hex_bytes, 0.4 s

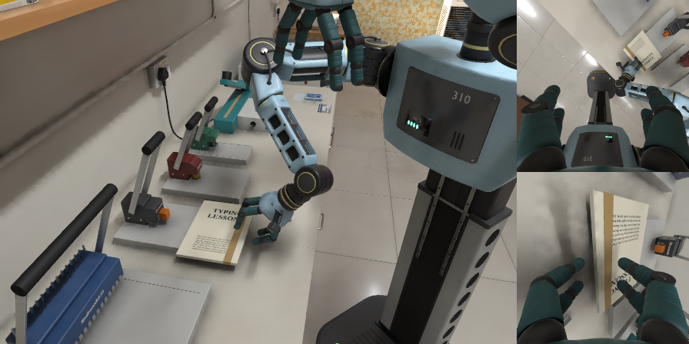R -24 638 704, -65 75 14, -73 -67 16, 44, tips 19 -32 131, 19 28 131, -19 29 131, -19 -37 130. L 82 177 541, 0 100 0, -54 0 84, 112, tips 19 66 131, 19 -66 131, -19 -66 131, -19 66 131. Camera 690, 0 56 83, 100 0 0

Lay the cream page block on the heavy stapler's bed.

7EE9E192B8C280A8049768007CC81080088F81A80089B81A80079781980080F801800800800000800800800800800800800800800800800800
